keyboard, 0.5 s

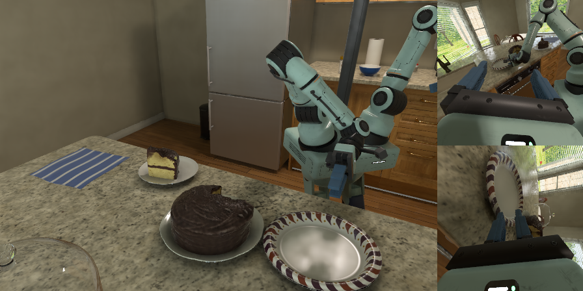R 295 452 697, -47 41 -78, -29 -91 -30, 24. L 702 246 948, -90 7 -43, -37 40 84, 94. Camera 532, -1 42 91, 100 2 0

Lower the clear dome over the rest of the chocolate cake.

R> d3 f35 w1 k2 q2 j6
